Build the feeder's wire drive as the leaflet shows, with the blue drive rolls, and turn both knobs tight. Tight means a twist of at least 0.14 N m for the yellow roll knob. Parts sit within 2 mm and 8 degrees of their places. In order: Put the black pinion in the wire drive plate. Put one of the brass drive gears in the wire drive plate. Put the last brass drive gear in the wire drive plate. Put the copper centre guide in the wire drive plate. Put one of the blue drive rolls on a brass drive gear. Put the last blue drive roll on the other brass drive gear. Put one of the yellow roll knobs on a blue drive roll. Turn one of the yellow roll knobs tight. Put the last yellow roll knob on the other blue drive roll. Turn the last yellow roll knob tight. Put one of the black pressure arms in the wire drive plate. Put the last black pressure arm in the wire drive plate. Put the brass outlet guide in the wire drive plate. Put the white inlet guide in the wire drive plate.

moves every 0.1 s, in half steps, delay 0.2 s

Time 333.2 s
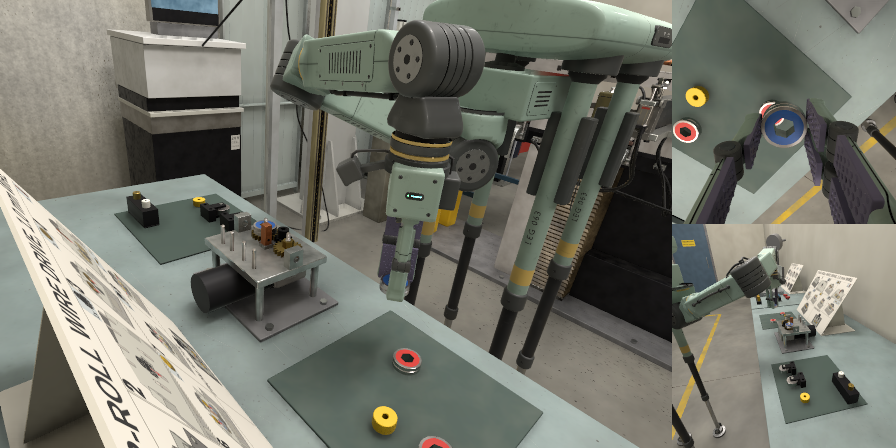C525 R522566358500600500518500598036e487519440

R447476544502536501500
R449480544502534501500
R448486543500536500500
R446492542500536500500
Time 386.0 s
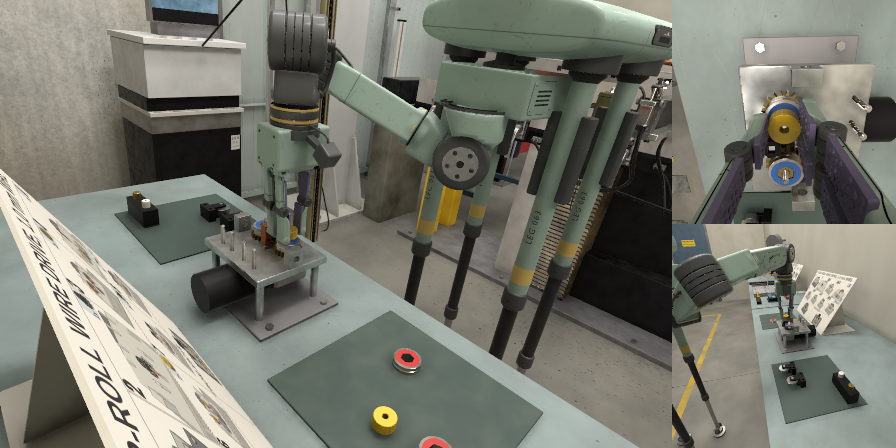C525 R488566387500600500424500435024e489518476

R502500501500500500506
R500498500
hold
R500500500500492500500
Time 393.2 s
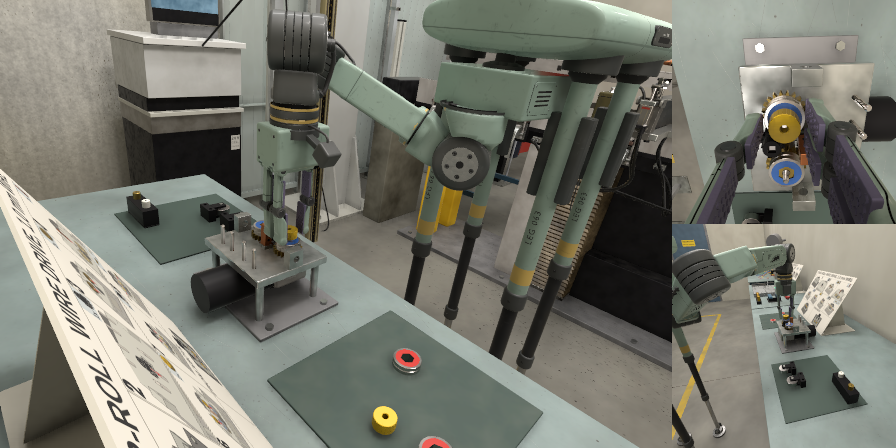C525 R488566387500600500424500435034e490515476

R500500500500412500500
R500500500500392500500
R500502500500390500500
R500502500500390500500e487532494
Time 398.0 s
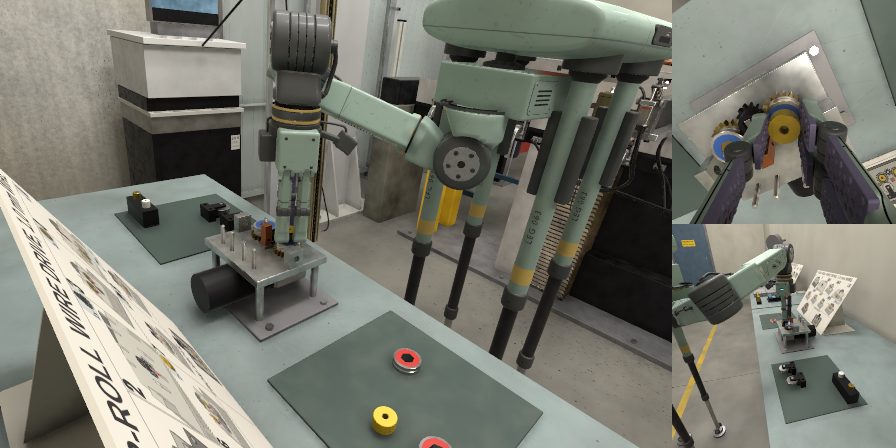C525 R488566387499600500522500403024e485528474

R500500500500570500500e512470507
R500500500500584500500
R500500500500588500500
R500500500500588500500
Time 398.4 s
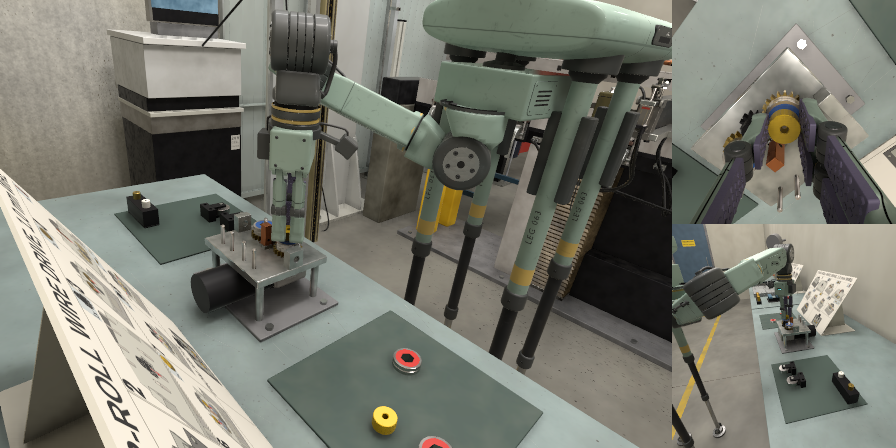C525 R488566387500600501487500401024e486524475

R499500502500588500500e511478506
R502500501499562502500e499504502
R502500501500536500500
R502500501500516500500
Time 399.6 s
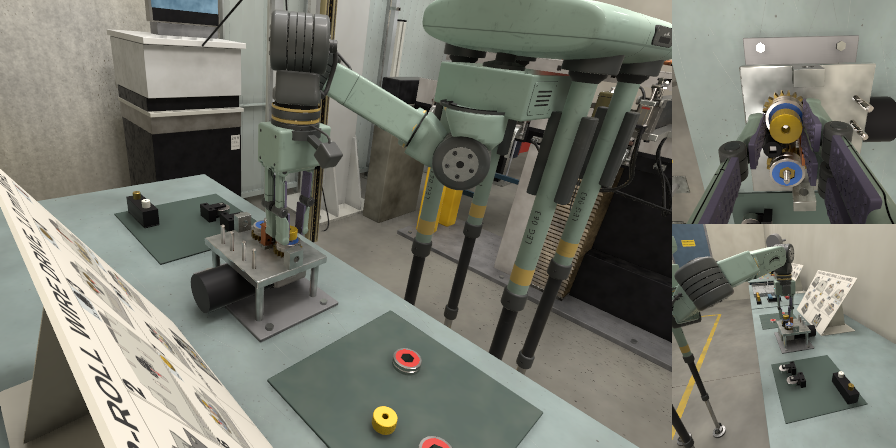C525 R488566387500600500424500435030e488519476

R502464494497502500500
R508458483492508504511
R517472470481516508500e503494502
R524486457474520510500e492520501
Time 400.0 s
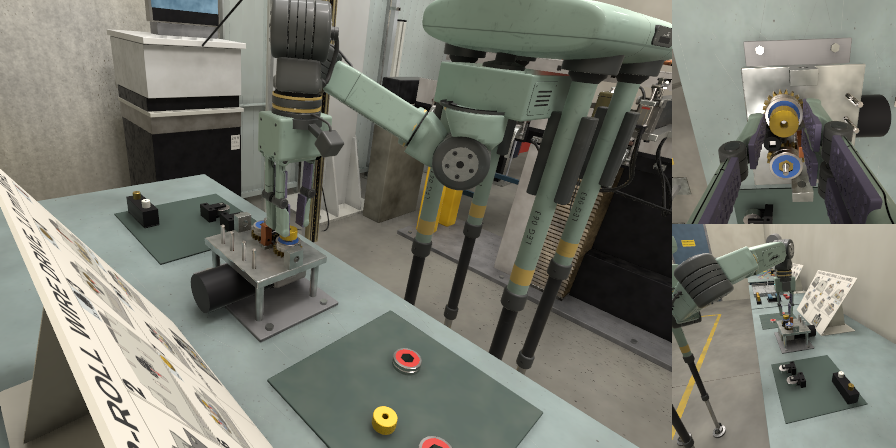C525 R488562386499600498423498436030e489517476

R523494455473522512500e490524500
R523498452473524512500e496510499
R525498453471524510500e491518495
R526500452471524510500e487524484
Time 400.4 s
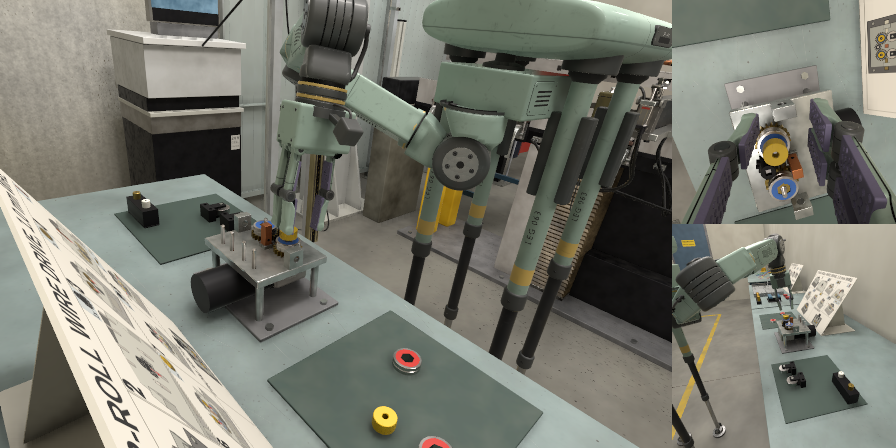C525 R493559376490598481415481451041e488519475

R527504447474524507500e490510477
R532510441476528504500
R536518436478532498500e496490448
R538526430482532493500e486516425
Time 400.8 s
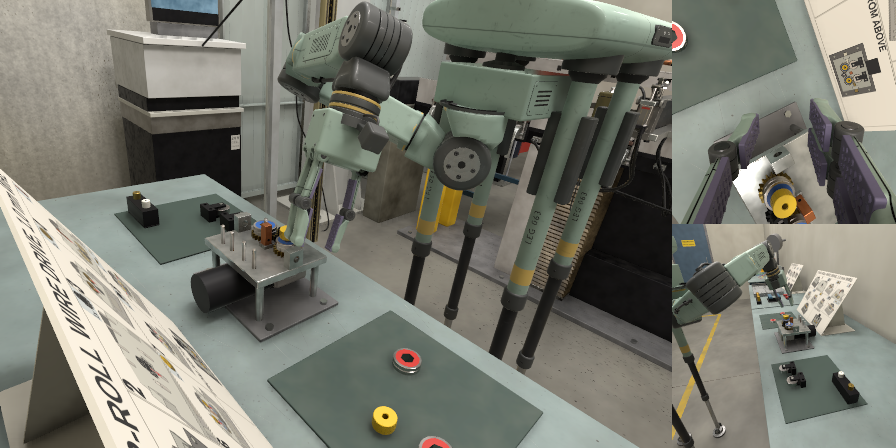C525 R499559365478591465409468473041e486522472

R539532429486532489500e486522415
R540536427488534486500e495510414
R540534430491534485500e503502413
R539536432495532483500
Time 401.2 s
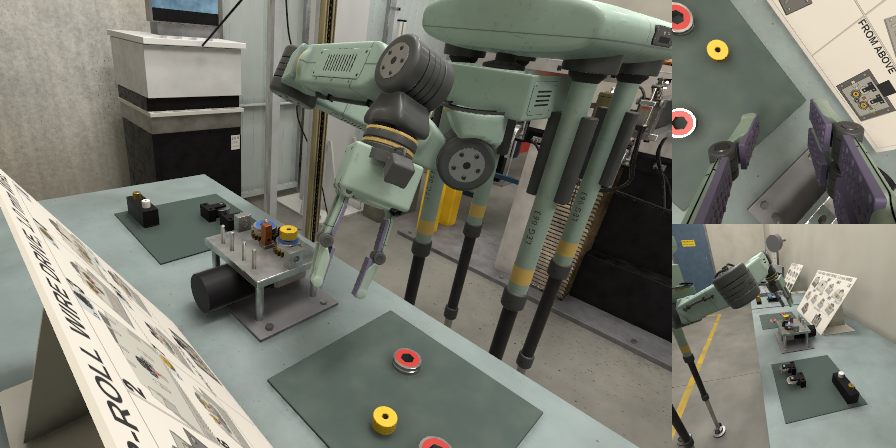C525 R507565350474588460404472501041e484523457

R538536436499530482500
R531532448509526479500
R522526466520520478500
R515520478527512478500
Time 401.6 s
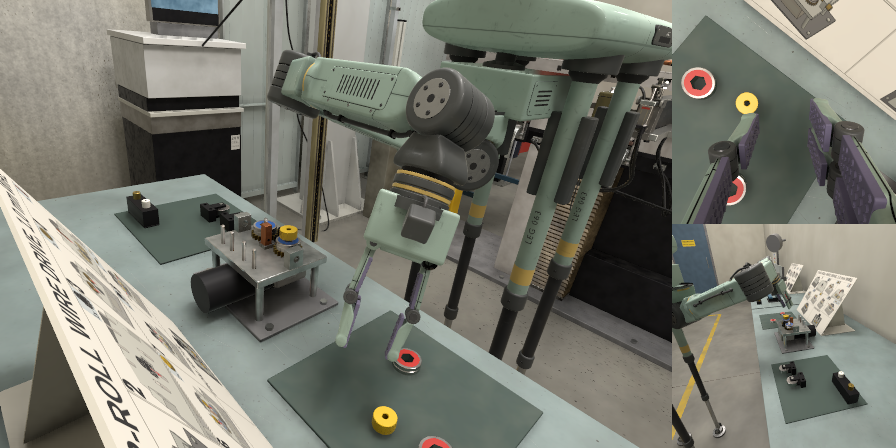C525 R516573335477591466404485524041e486524437

R514518483527510478500
R512520484527510478500
R511524486526508480500
R510530487521506483500e517510460
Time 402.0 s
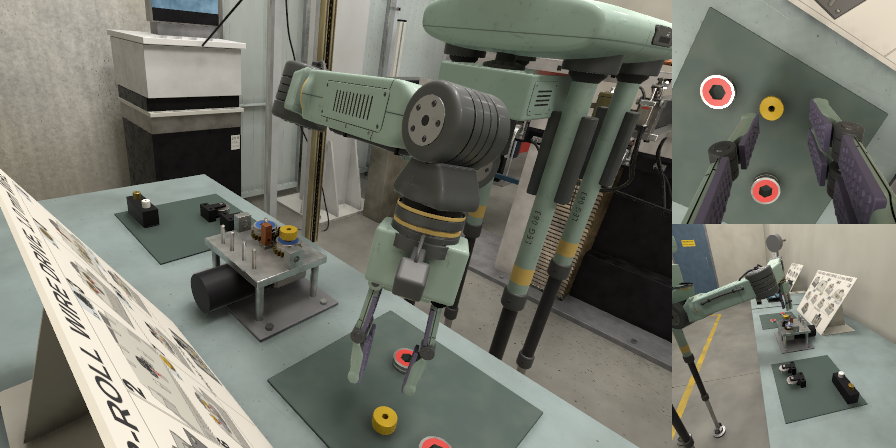C525 R519578330490599487406495532041e489526422

R506536492512504492500
R501530498505502497500
hold
R498502499
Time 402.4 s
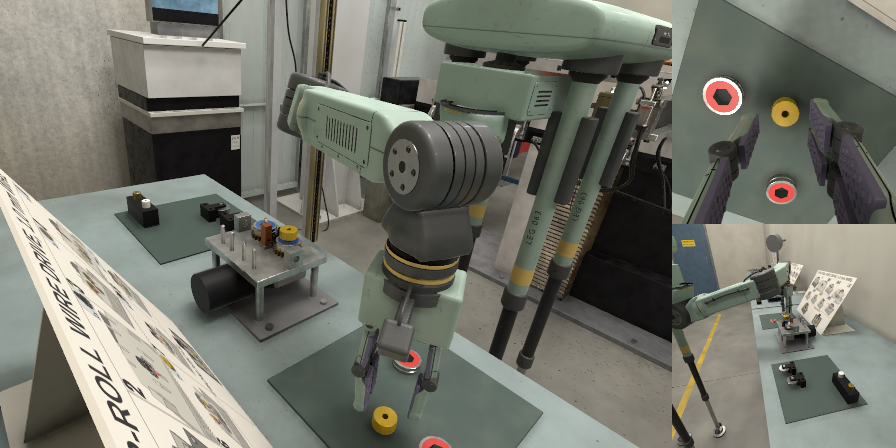C525 R521585328500600500407500536041e493529413

hold
hold
R500512500
R500524500499502502492
R498524499
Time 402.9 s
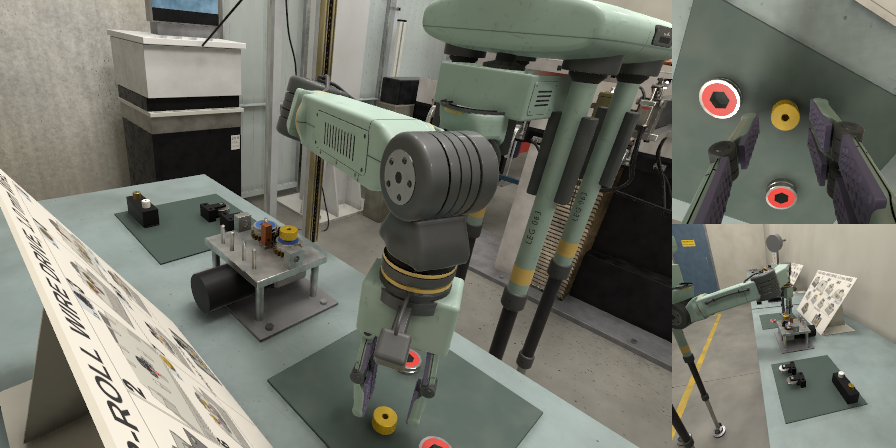C525 R521586328501600500407500536041e492530413

R500518500
hold
hold
hold
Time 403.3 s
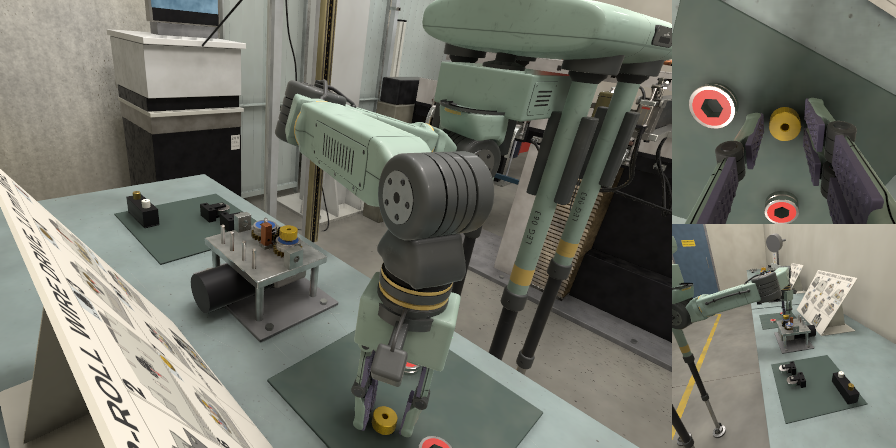C525 R521590328500600500407500537033e492532413

R500500500500500500479
hold
hold
hold
hold
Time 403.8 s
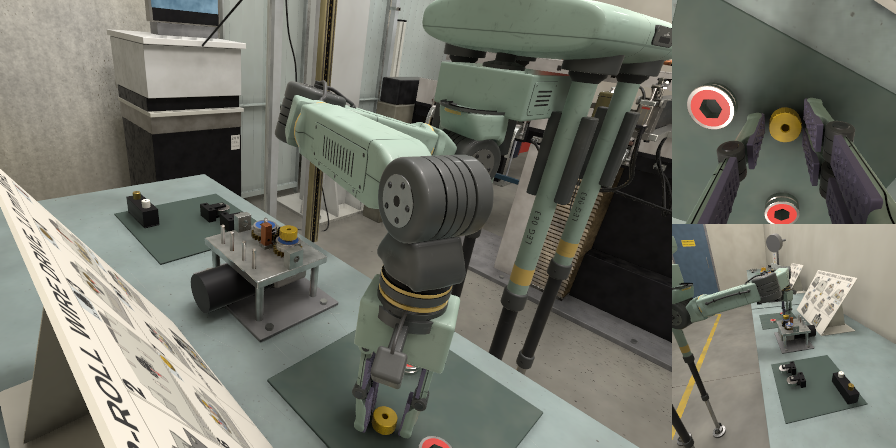C525 R521590328500600500407500537029e492532413

hold
R500490500
R500472500
R498452503
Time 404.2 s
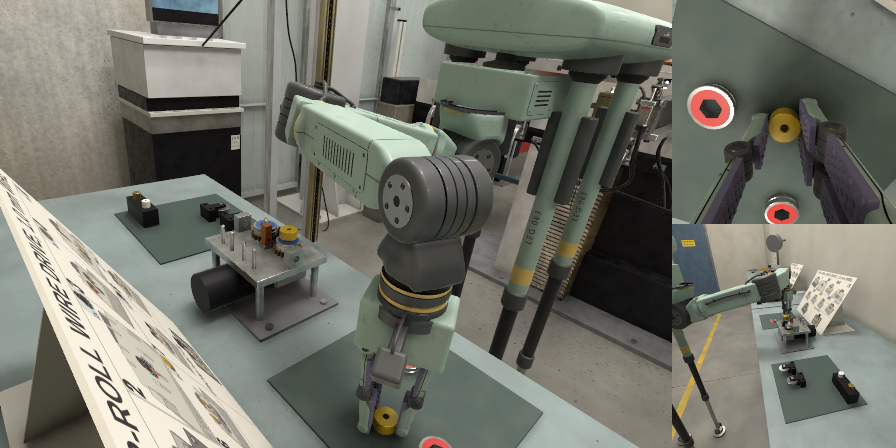C525 R521591328500600500407500537024e492532413

R496438505500498500500
R485432522500490500500
R469438552501480498500
R453442575501472498500
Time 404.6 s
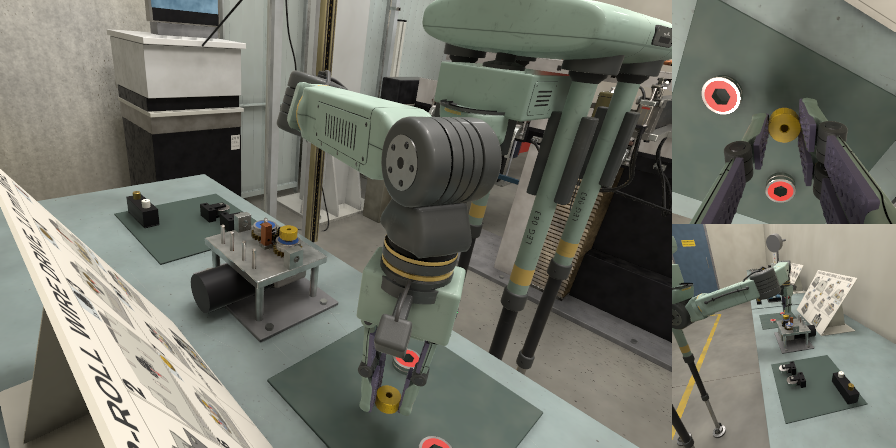C525 R520581328500600500407500536024e493528414

R448448584501470498500
R448452584503468500500
R448454584503468500500
R446458587502466501500
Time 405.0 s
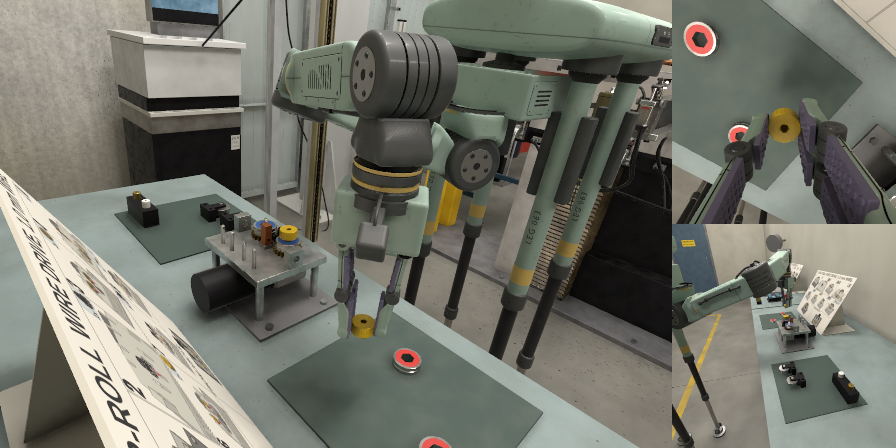C525 R512568343500600499402500518024e488523429

R445464589503466500500e484510582
R443474590503466500500e488514582
R441484593501464498500e500494597
R442494595501464498500e505496596
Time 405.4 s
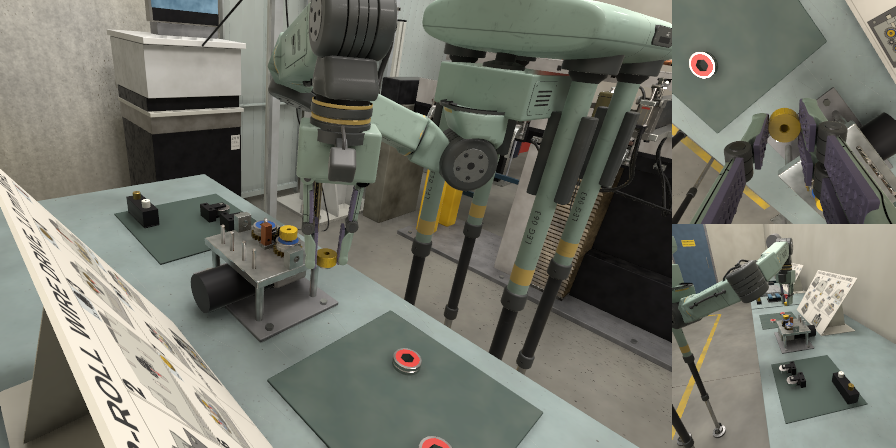C525 R500559361500600499400500493024e485523447

R442498595503464500500e509498594
R443504590503466500500e514500588
R447506586502466501500e521494586
R457514570500472500500e522494571
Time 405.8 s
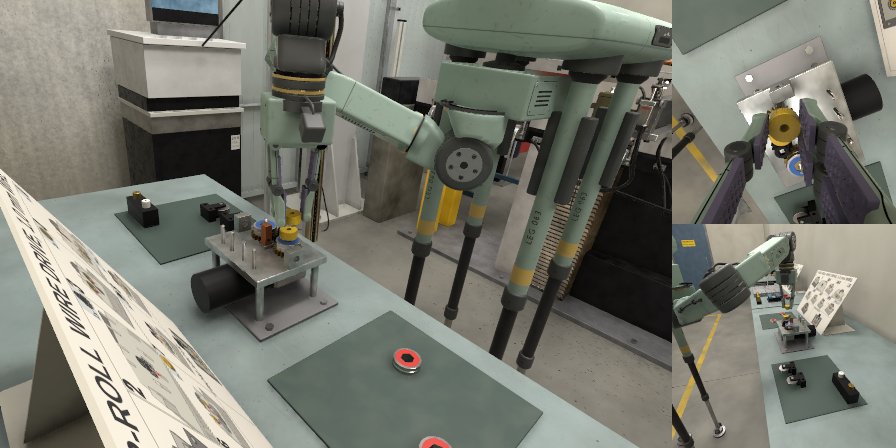C525 R487557382500600500406500466024e485523468

R474522543500484500500e513502544
R487524520503492500500
R495518506
R499510502500500500500
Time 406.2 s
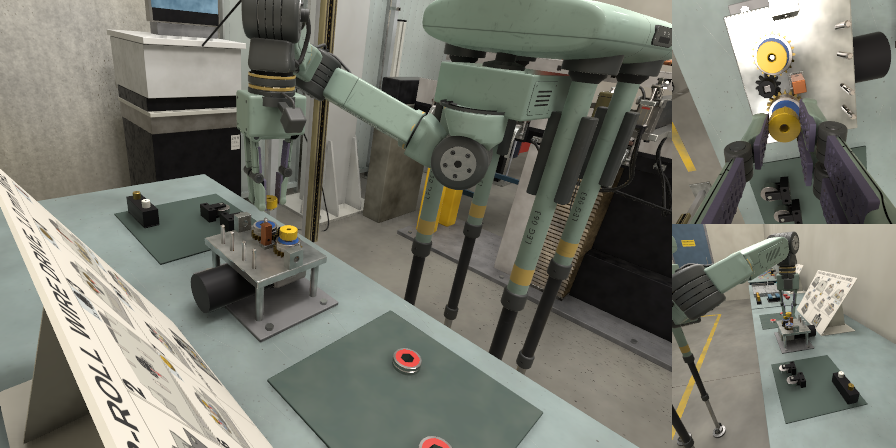C525 R479559397500600500414500449024e489523483

hold
hold
hold
R500506500
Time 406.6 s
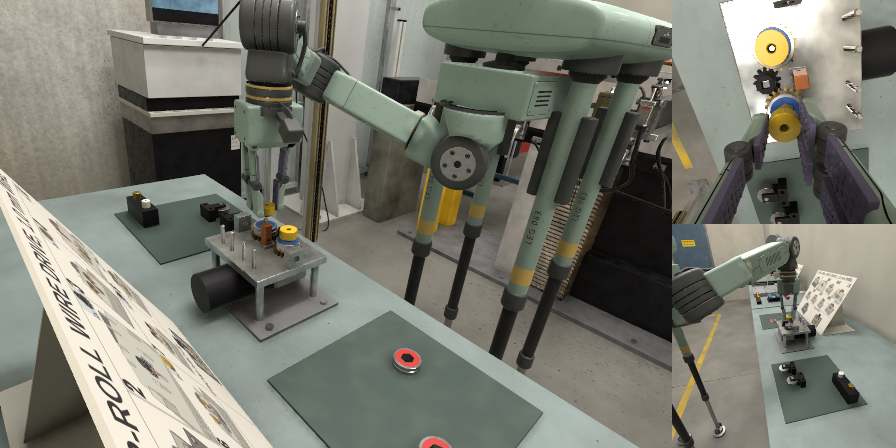C525 R478562398500600500415500447024e489524484

R498510499
R498512499
R500508500
R500508500
R500510500
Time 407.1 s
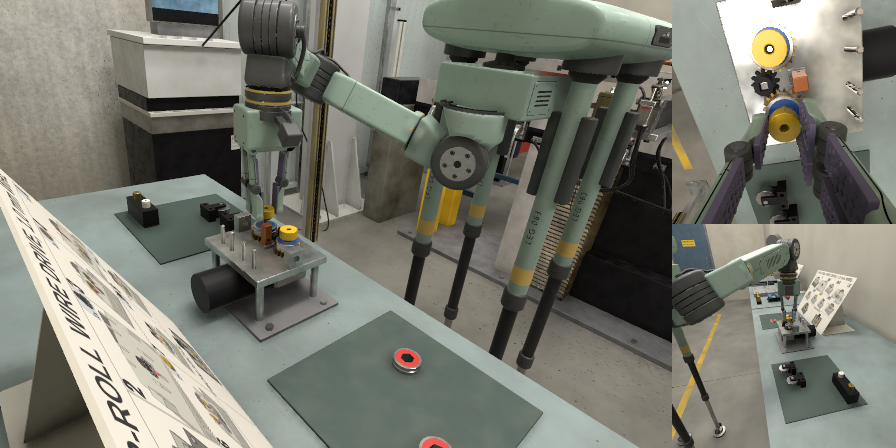C525 R478564398500600500415500447024e489525484

hold
hold
hold
hold
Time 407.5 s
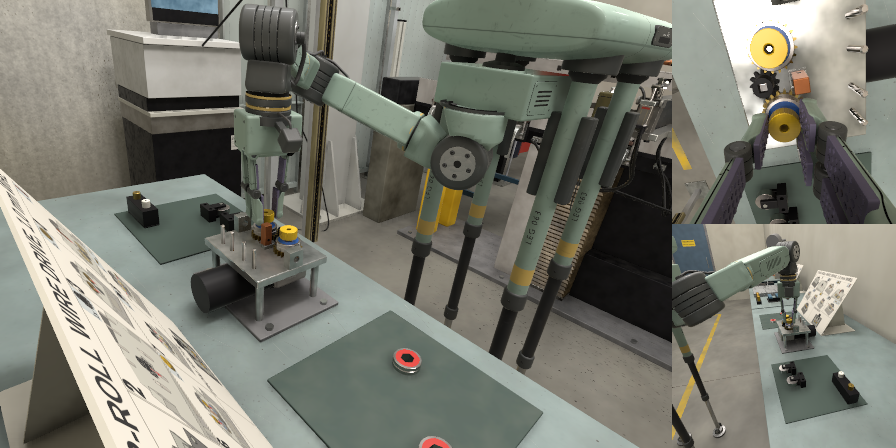C525 R478565398500600500415500447024e489526485

R500502500500544500500
R500502500500588500500
R500502500500604500500
R500502500500602500500
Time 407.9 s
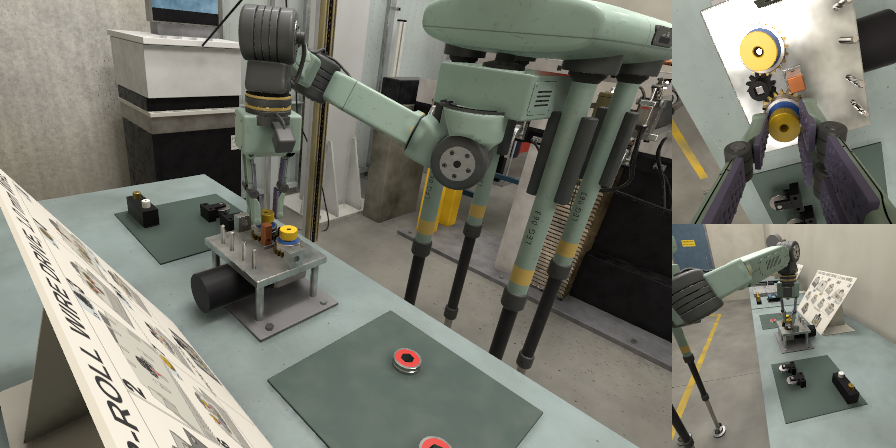C525 R478565398500600500405500468024e489524485

R500502500500606500500e506486502
R500502500500604500500e503494500
R500502500500604500500e500502500
R500502500502602501500e502498501
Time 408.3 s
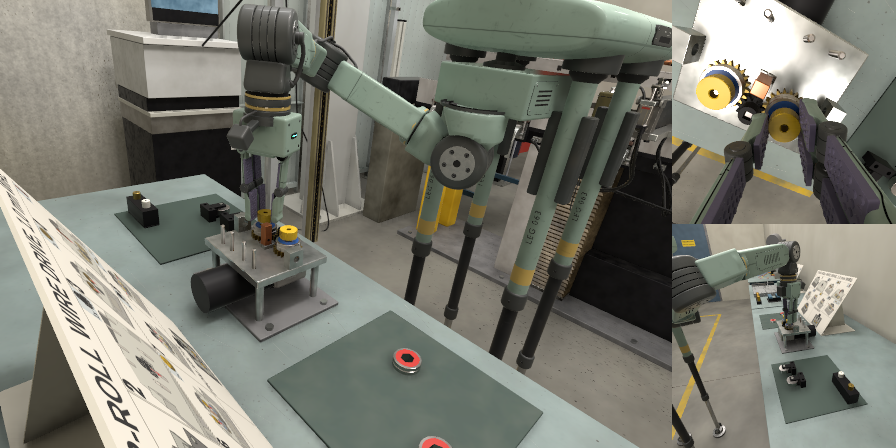C525 R478565398500600500411500545024e492518486

R500502500502602501500e497504500
R500502500499602502500e502498501
R500502500502606501500e499504502
R500502500502602501500e501498498
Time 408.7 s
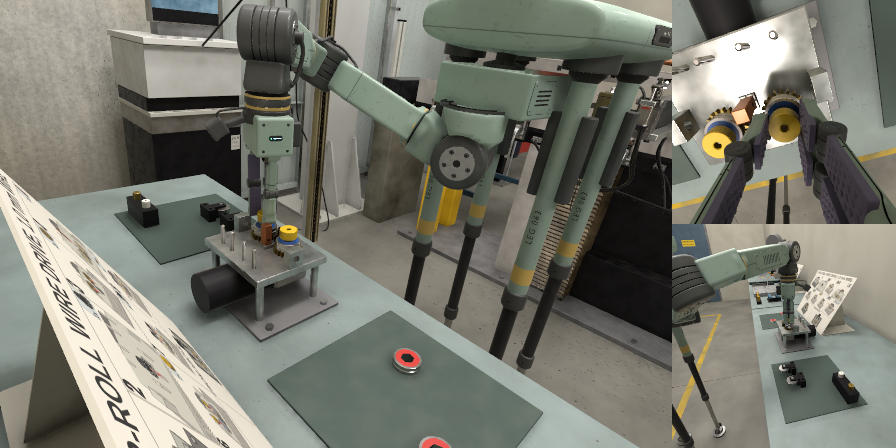C525 R478565398500600500469500595024e492518486

R500502500500602500500e500500500
R500502500500606500500e502496501
R500502500502602501500e497504500
R502502501502604501500e503494500
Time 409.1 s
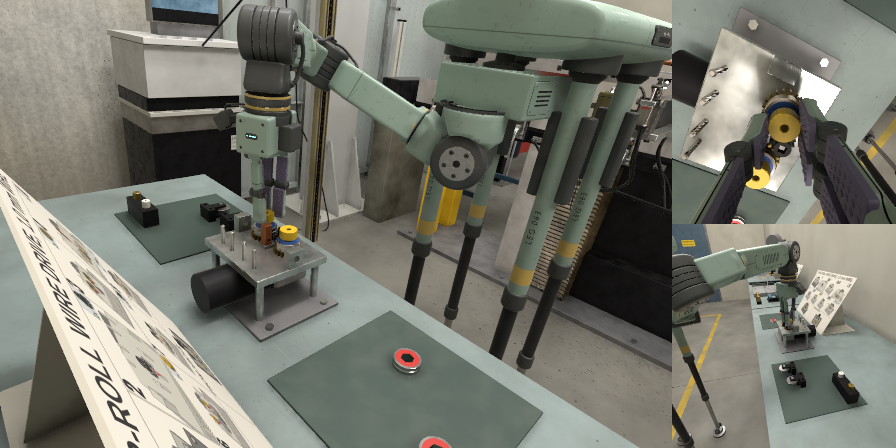C525 R477565398500600500545500589024e493517486

R502502501500602500500
R502502501500598500500e513476500
R500502500500562500500
R500502500500520500500
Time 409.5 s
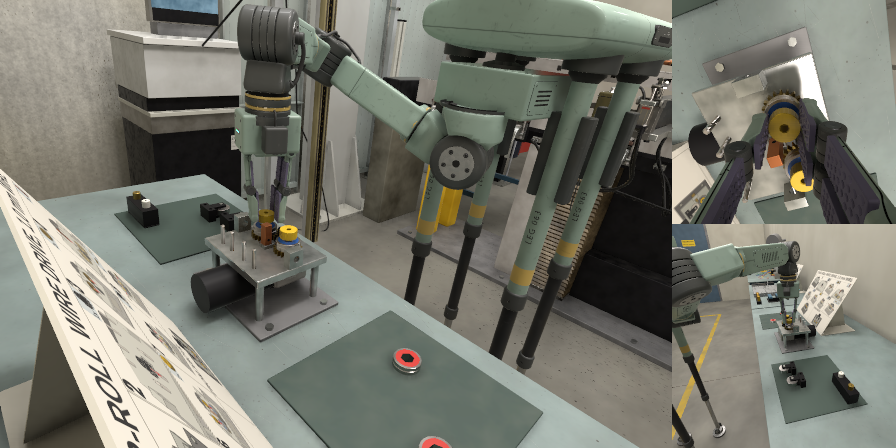C525 R477565398500600500595500531024e494515486

hold
hold
R503502500500500500510
R503502500500500500506
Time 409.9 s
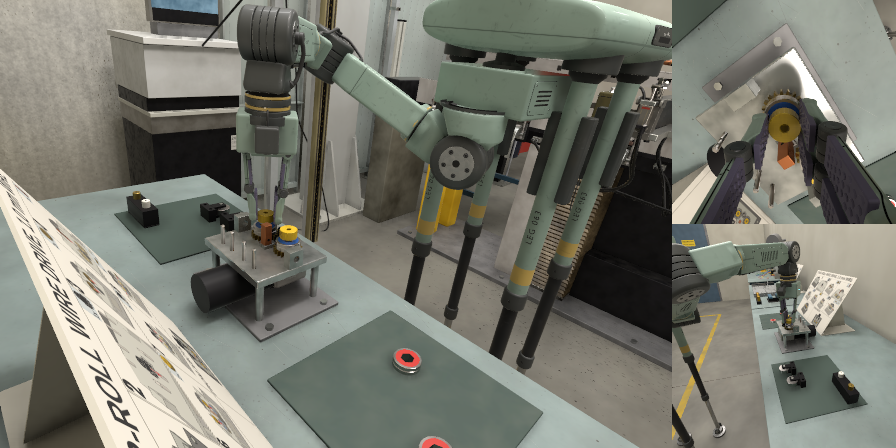C525 R477565398500600500599500513024e495513486

hold
R498500499500498500500
R497498500500496500500
R499488502500484500500e494508498
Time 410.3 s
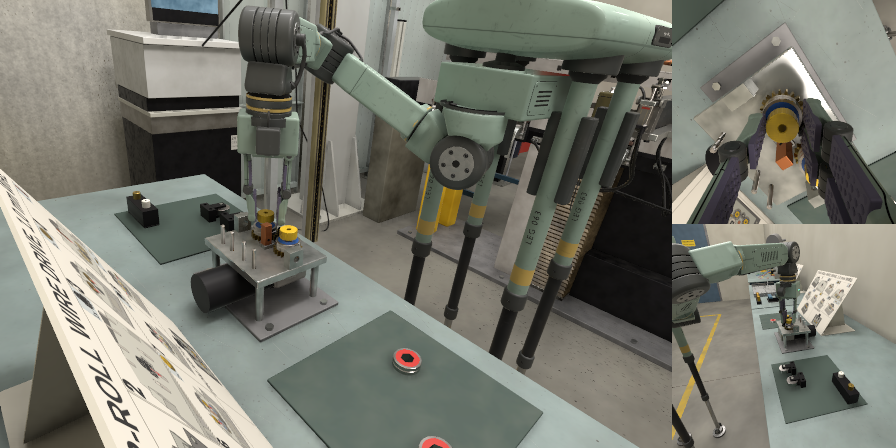C525 R478566398500600500599500513030e495513486

R500480500500464500500
R501488498500436500500
R500496500500410500500
R500500500500400500500
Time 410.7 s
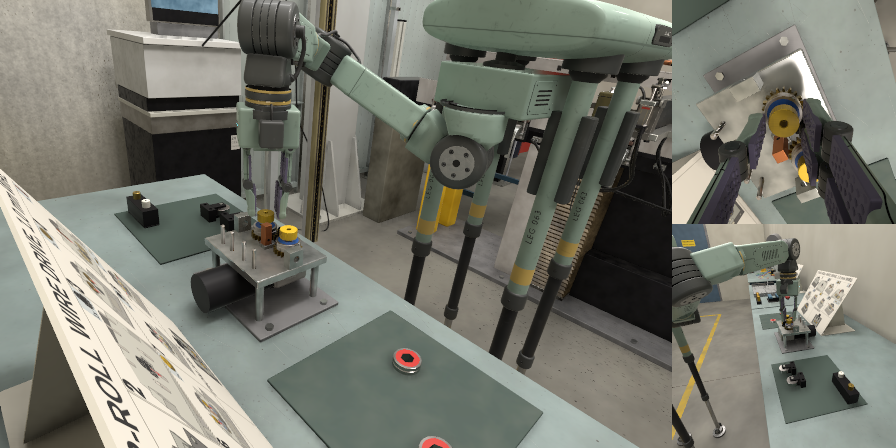C525 R478563398500600500595500532030e494515486

R498500499500400500500e479542491
R500500500501398498500
R500502500500400500500e495512496
R500502500500400500500
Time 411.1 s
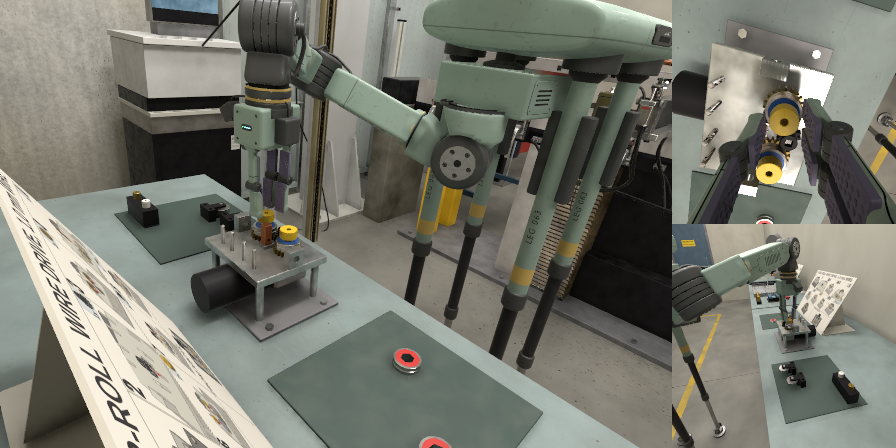C525 R477563398500600500546500589030e490523485

R502498501500400500500e500500500
R501500498500398500500e500498500
R500500500500400500500e503492500
R500500500500400500500e501496498
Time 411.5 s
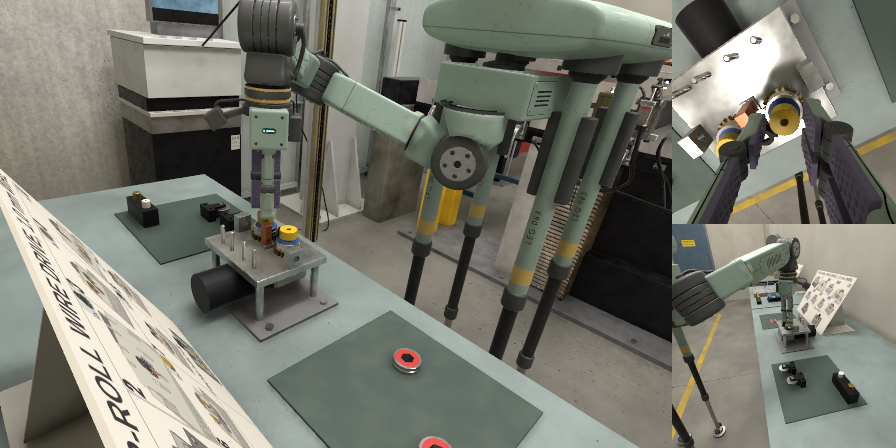C525 R478563398500600500472500596030e489525484

R500500500500398500500e497506498
R500500500500398500500e500500500
R500500500500400500500e501496498
R500500500500400500500e503494502
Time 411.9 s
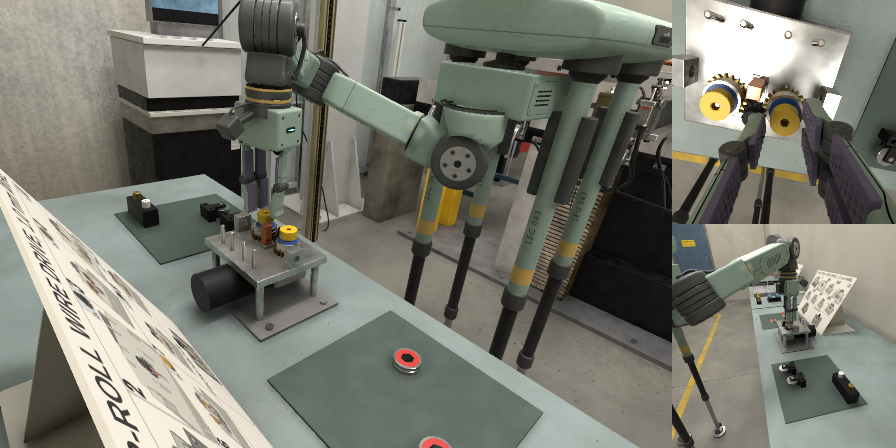C525 R478563397500600500413500549030e488525484

R500500500500398500500
R499500502501400498500e500500500
R500502500501402498500e500500500
R500510500500424500500
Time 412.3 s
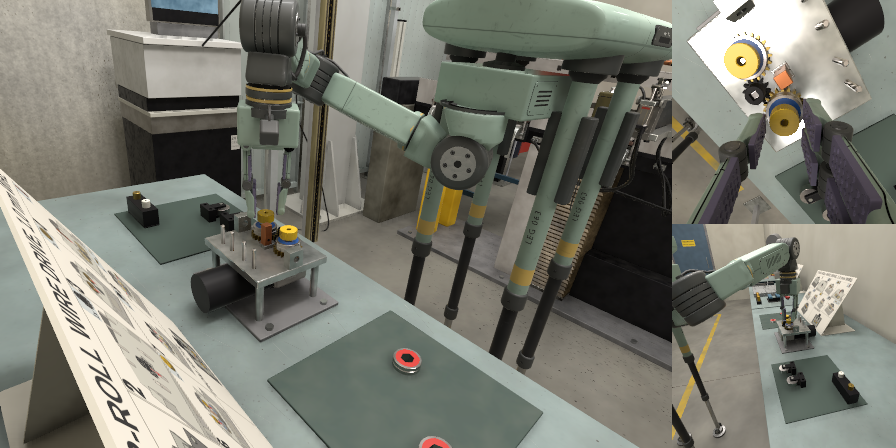C525 R478563398500600500403500476030e488525484

R501518498500452500500e498508503
R500512500500476500500e503496505
hold
hold
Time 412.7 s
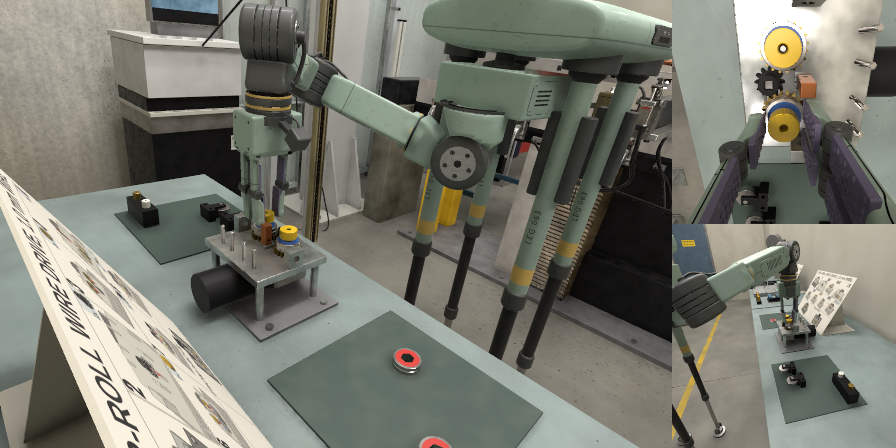C525 R478565397500600500427500432030e488526484

R500500500500502500482
hold
hold
hold
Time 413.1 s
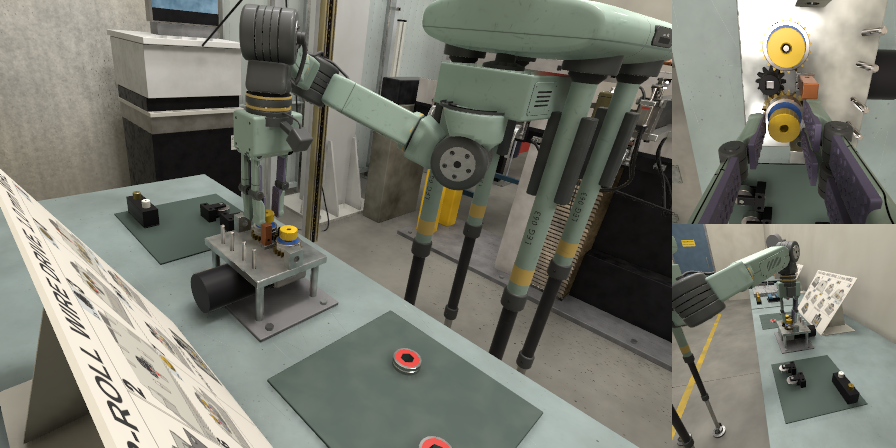C525 R478565398500600500427500431029e489526484

hold
hold
R500500500500508500500
R500500500500546500500
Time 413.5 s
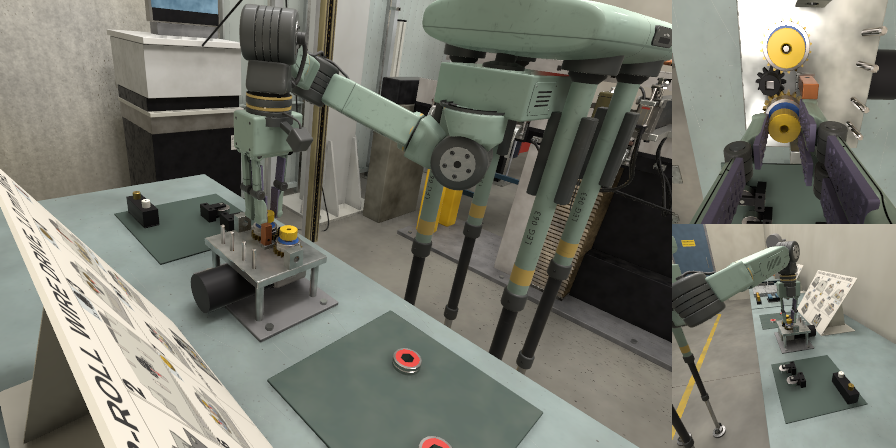C525 R478565398500600500427500431024e489526484

R500500500500588500500
R500500500500608500500
R500502500500610500500
R502502501500608500500e509482505
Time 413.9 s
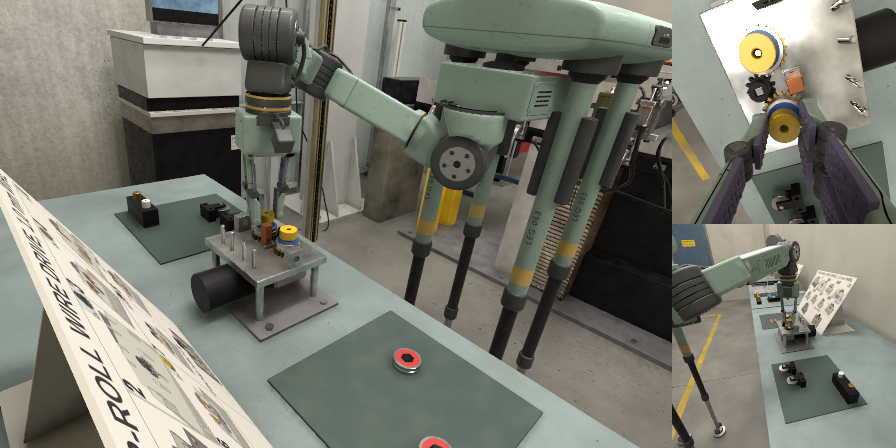C525 R478565398500600500405500470024e490522485

R502502501500608500500e502496501
R502502501500608500500e497506500
R502502501502610501500e502498501
R502502501502610501500e500500500
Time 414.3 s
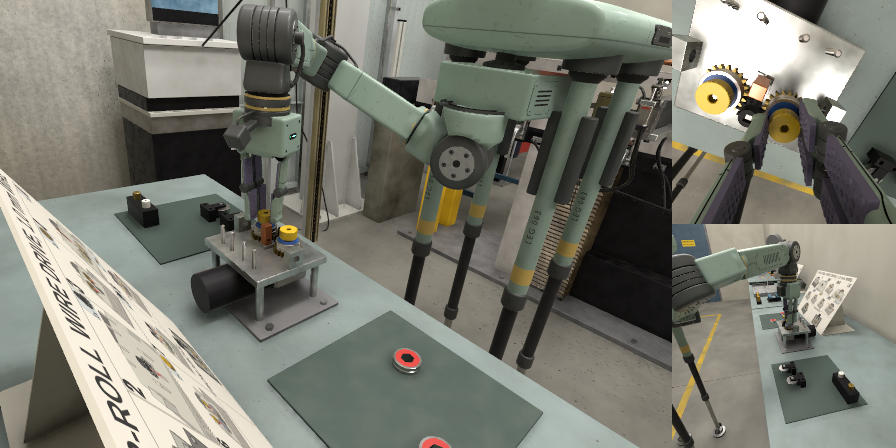C525 R477565397500600500414500550024e492517486

R502502501500610500500e497506500
R502502501500608500500e500500500
R503502500500608500500e500500500
R503502500500612500500e501498498
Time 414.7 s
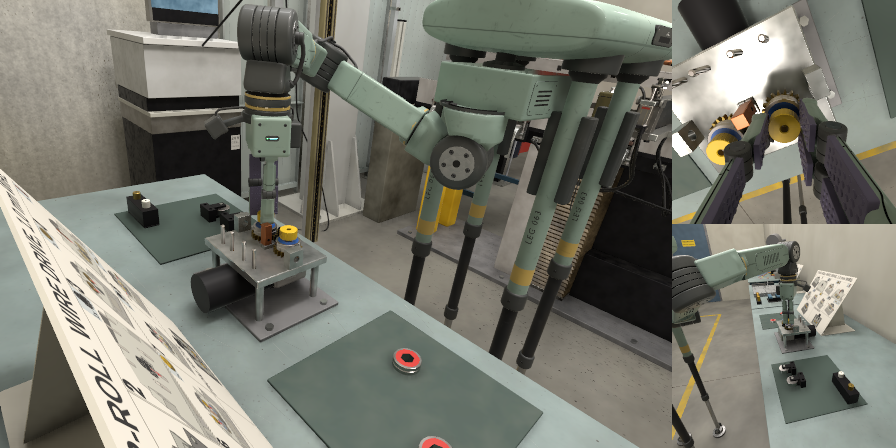C525 R477565398500600499479500598024e492518486

R503502500500612500500e500500500
R503502500500610500500e501496498
R503502500500610500500e500498500
R503502500500610500500e503496500
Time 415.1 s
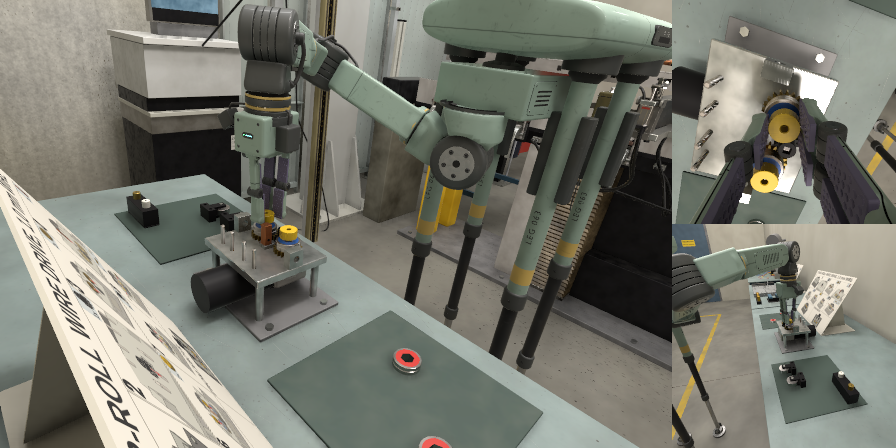C525 R477565398500600500559500581024e493517486

R503502500500602500500
R503502500500564500500
hold
hold
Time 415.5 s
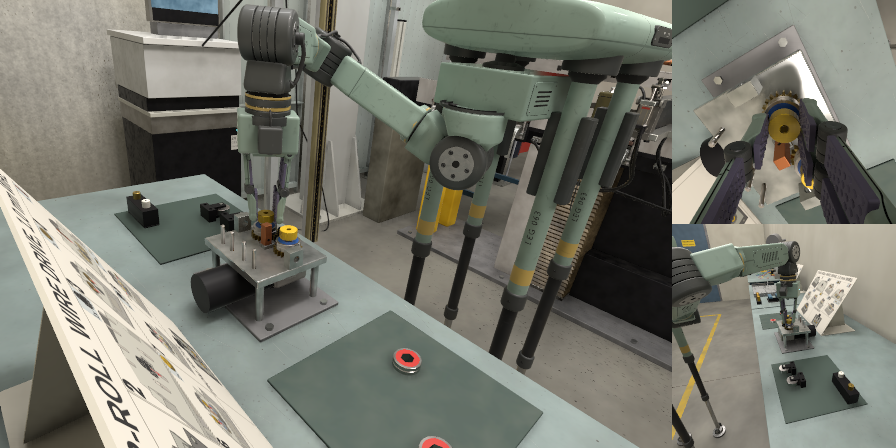C525 R477565398500600500598500517024e494515486

hold
R501502498500498500510
R501500498500498500506
R501500498
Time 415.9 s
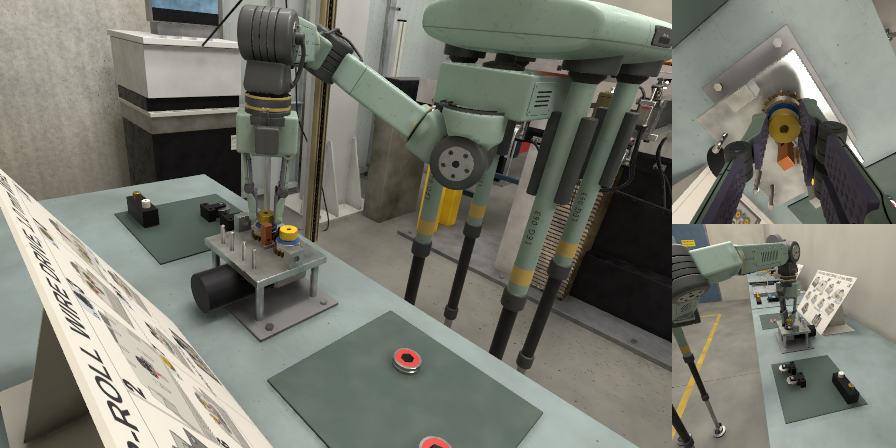C525 R477565398500600500599500513025e495513486

R500500500500500500500
R500494500500492500500
R500484500500476500500
R500484500500450500500e487520497
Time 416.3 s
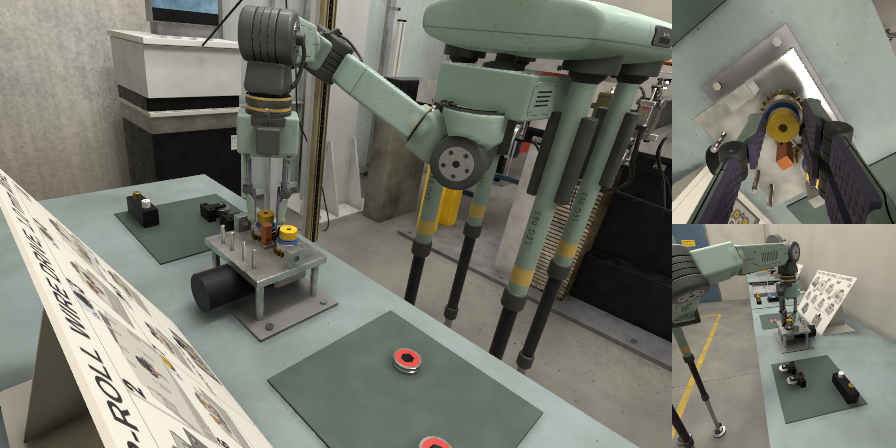C525 R478566398500600500599500514030e495513486

R498494499500422500500e480536497
R498500499500404500500
R500500500500400500500
R502500501500398500500
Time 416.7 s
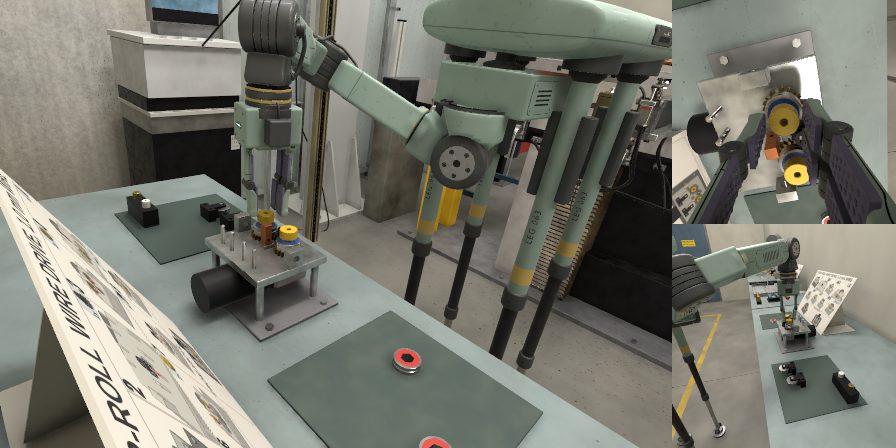C525 R477563398500600500583500556030e492517485

R500502500501398498500
R501502498501398498500e494510495
R501500498500398500500e503492500
R500498500500400500500e503494502
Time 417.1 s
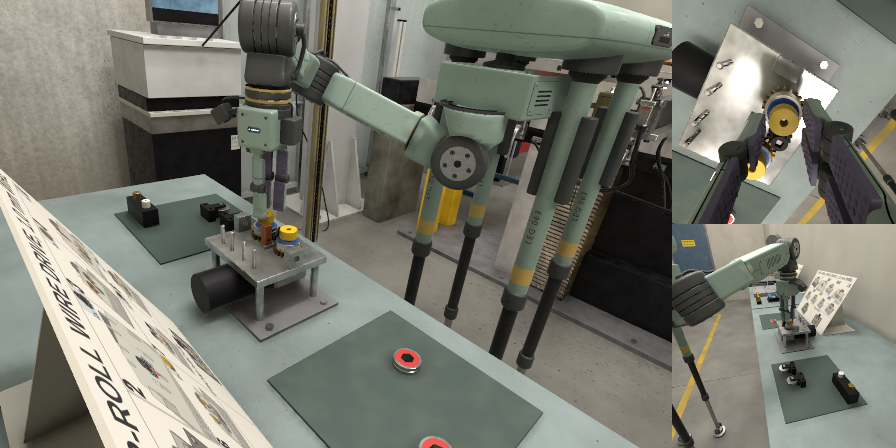C525 R478563398501600500519500598030e489525484

R499500502500398500500
R500500500500400500500e502498501
R500500500500398500500e502496501
R500500500500398500500e503492502
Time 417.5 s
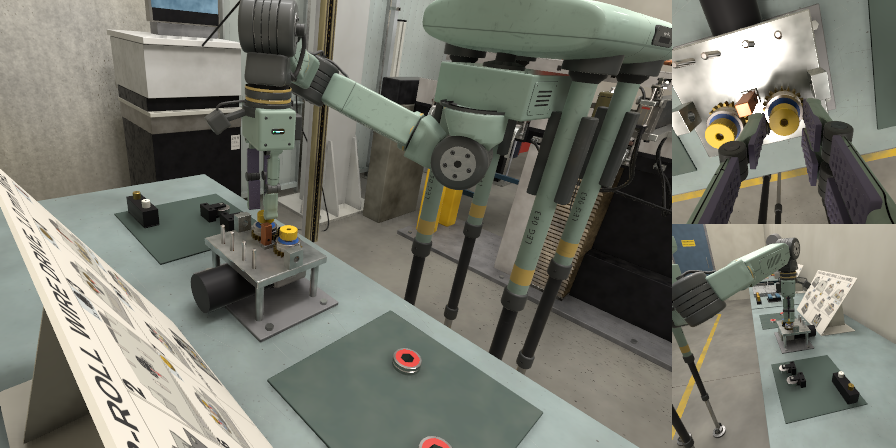C525 R478563398500600500446500584030e488526484

R500502500500400500500
R500500500500400500500e502498501
R500500500501398498500e501496498
R500498500501400498500e498502499
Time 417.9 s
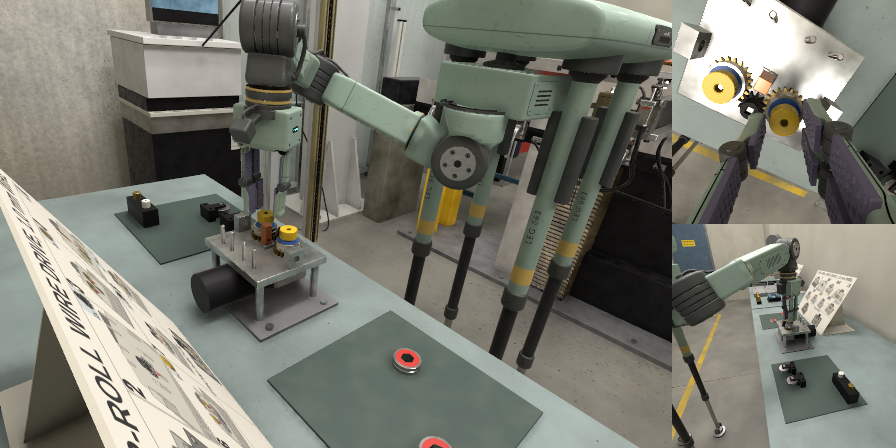C525 R478563398500600500403500523030e489525484

R500500500500400500500e500500500
R500506500500414500500
R500516500500438500500e502500504
R500518500500464500500e508486509
